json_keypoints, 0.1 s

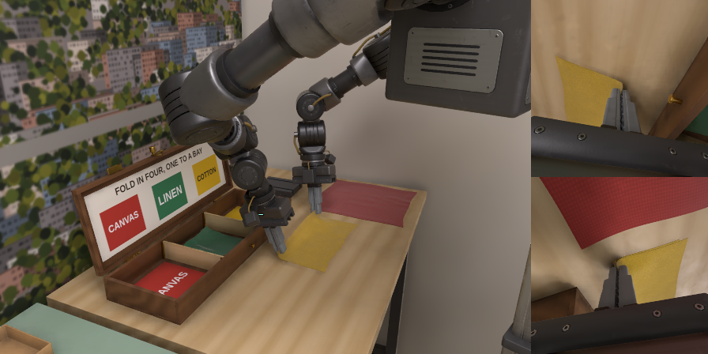R 505 -159 26, -24 16 -96, -93 -31 18, 2. L 435 64 26, -19 -25 -95, 93 27 -26, 2. Base. Camera -197 745 553, 66 -66 -35, -71 -70 -1
{"right": {"points": [534.4, -177.7, 140.6, 515.4, -155.2, 23.8, 495.0, -162.1, 27.8]}, "left": {"points": [457.8, 93.9, 140.2, 445.3, 66.6, 23.5, 425.0, 60.8, 29.1]}, "base": [0.0, 0.0, 0.000]}

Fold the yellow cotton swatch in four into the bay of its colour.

{"right": {"points": [548.6, -176.9, 135.1, 536.3, -150.1, 17.4, 502.8, -161.4, 23.8]}, "left": {"points": [472.1, 98.6, 135.3, 465.7, 74.6, 16.5, 432.4, 64.9, 25.7]}}
